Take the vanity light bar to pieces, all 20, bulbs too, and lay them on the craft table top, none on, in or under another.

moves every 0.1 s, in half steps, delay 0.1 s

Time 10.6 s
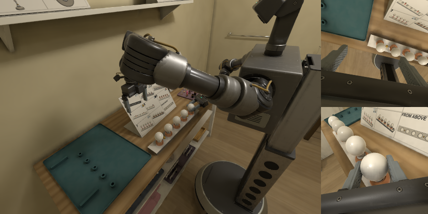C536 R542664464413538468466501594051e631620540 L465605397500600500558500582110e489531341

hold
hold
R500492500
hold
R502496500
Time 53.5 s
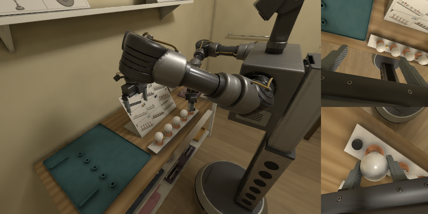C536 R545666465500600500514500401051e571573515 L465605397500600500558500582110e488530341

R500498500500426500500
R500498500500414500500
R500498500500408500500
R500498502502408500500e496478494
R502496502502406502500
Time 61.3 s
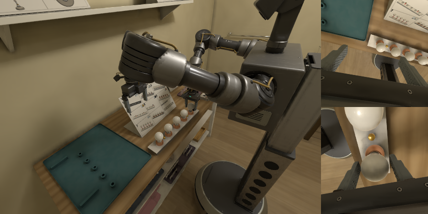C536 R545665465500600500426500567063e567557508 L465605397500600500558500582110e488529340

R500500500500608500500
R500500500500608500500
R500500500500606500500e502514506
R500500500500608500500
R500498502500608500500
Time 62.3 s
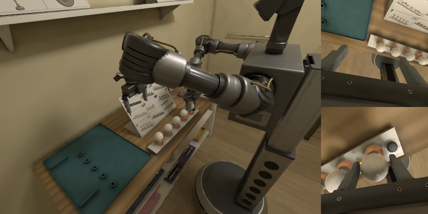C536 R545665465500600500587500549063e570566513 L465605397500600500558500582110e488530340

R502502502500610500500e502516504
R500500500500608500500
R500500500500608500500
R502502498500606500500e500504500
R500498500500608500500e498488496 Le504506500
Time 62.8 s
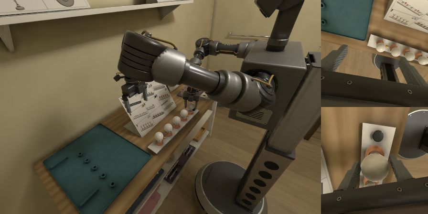C536 R545665466500600500590500457063e570571514 L465605397500600500558500582110e487529340

R500498500500606500500
R500500498498604500500
R498498498498596500500e502510504
R500502500500574500500
R502502500500550500500
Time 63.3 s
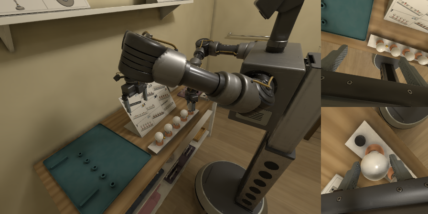C536 R545665465500600500524500403063e571571515 L465605397500600500558500582110e488529340

R502502498500524500500
hold
R500500500
R500500500500500500500
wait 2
R500500500500500500496
hold
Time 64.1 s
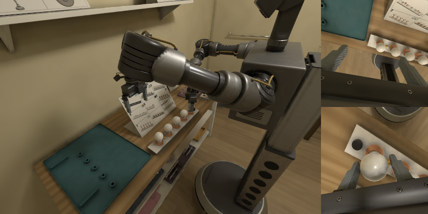C536 R545665465500600500508500400063e570572515 L465605397500600500558500582110e487529340

hold
R502500500500500500496
hold
R500500500500500500496
hold
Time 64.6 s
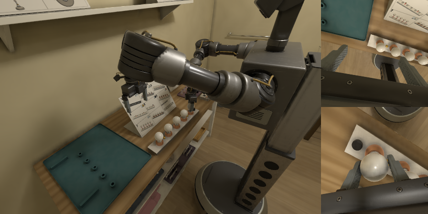C536 R545665465500600500508500400055e571572515 L465605397500600500558500582110e487529340

R500500500500500500496
hold
R500500500500500500496
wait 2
R500498500500486500500
R500498500500468500500
R500498500500444500500
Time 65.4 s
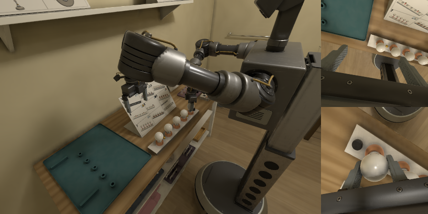C536 R545665465500600500511500401051e570572515 L465605397500600500558500582110e487529340

R500498500500424500500
R502496500500410500500
R502496502500404500500e496478496
R502496502500404500500 Le500500500
R500496500500412500500
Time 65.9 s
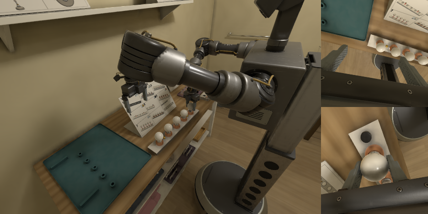C536 R546665465500600500570500428051e570569514 L465605397500600500558500582110e487528340

R502500500500432500500e498488496
R498494500500454502500
R502500500500476500500
hold
hold
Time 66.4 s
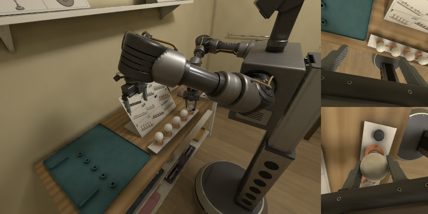C536 R545664465500600500596500474051e570566513 L465605397500600500558500582110e487529340

R500500500
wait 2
R500498500
R500496500
R500494500
R500494498
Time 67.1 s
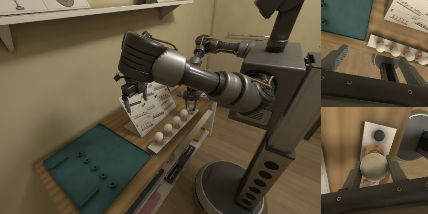C536 R545664465500600500596500474051e570566513 L465605397500600500558500582110e487529340

R500494498
R500494500
hold
R500498500
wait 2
R500494500
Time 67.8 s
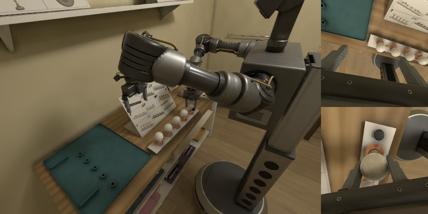C536 R545663465500600500596500474051e570565513 L465605397500600500558500582110e487529340

R500490500
R500484500
R500480500
R500476500
R500474500
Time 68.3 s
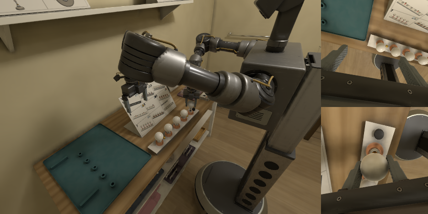C536 R545660465500600500596500474051e570563513 L465605397500600500558500582110e487529340

R502474500
R500476502
R500480500
R500488500
hold
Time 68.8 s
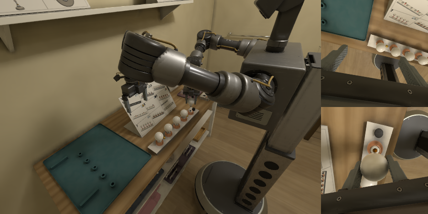C536 R545654465500600500596500474051e571558514 L465605397500600500558500582110e487529340

hold
hold
R503498508504496500500
R507496520508492499500
R511494539512484497500
R514494555516478497500e504472498
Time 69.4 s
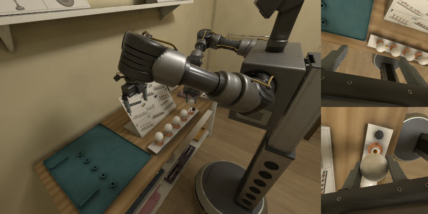C536 R546653467500600502597500476051e571557514 L465605397500600500558500582110e487529340

R516494561520474497500e503454490
R516492563524472498500e501450484
R514492563524470498500
R512490563524470500500
R511492567524470502500
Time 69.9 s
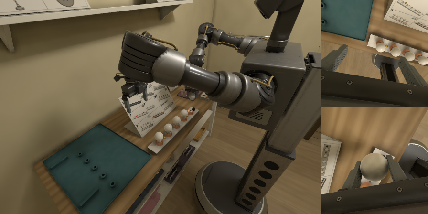C536 R549651482500598520600500499051e572548512 L465605397500600500558500582110e487529340

R509494567524472504500
R502496564524472504500
R490498557524472504500e500492498
R474500552522472505500
R461502549524472508500
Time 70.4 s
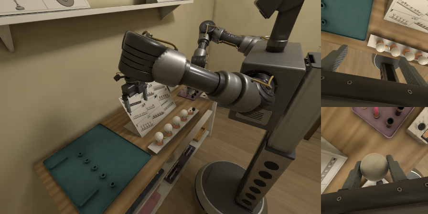C536 R550650498490592538597500525051e573546513 L465605397500600500558500582110e487529340

R457506547523472510500
R457508545521472509500
R453508545521472511500
R451506543521472513500
R451506541521470515500
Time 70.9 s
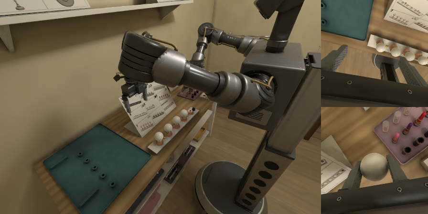C536 R539652511473582551588500548051e572549513 L465605397500600500558500582110e487529340

R453506541519470515500
R453506543519472515500e527538546
R453508543517472515500e542550563
R451512547515474517500e557558572
R447516548513478517500e565562573
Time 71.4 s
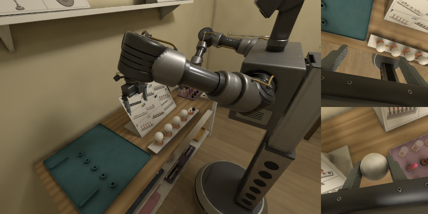C536 R527653521451568554573499568051e577558521 L465605397500600500558500582110e487529340

R436518552511484515500e564566562
R428516555509490513500e553560548
R426524557507492513500e538562531
R426524557507492513500e525558516
R426532557507492513500e516566505
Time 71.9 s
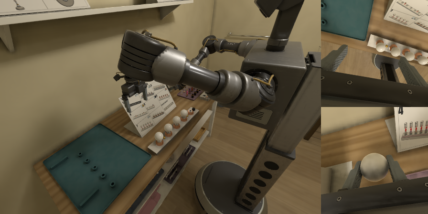C536 R511658535437557553564499576051e589573534 L465604397500600500558500582110e487528340

R426524557507494513500e506562494
R439530548505496510500
R450534535503496508500e485554479
R460536521504498506500e489554479
R475542514
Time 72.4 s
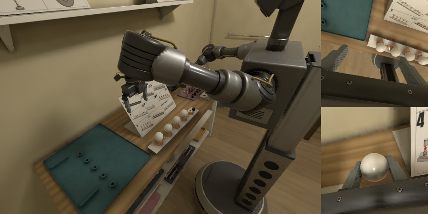C536 R495666547431549553561500579051e589588531 L465605397500600500558500582110e487528340

R485532507
R492522505
R496510502500498502500
hold
hold
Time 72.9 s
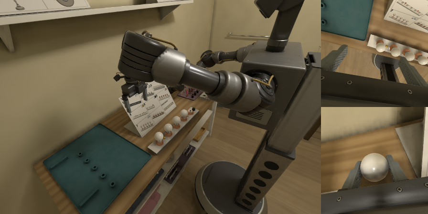C536 R490673550430547554561500580051e587596527 L465605397500600500558500582110e487529340

hold
R500504500
R500508500
R498512498
R498514500
R500516500
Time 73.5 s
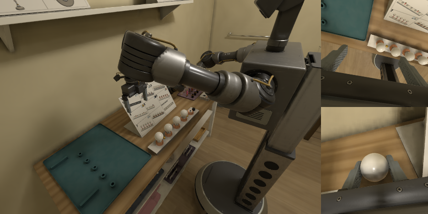C536 R490675550429547553560500580051e587597527 L465605397500600500558500582110e487529340

R502516498
R502510498
R500506498
R500504500
hold
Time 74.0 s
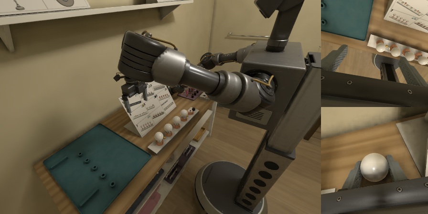C536 R490678550429547553560500580051e586600525 L465605397500600500558500582110e487529340

hold
hold
hold
R500502500
hold
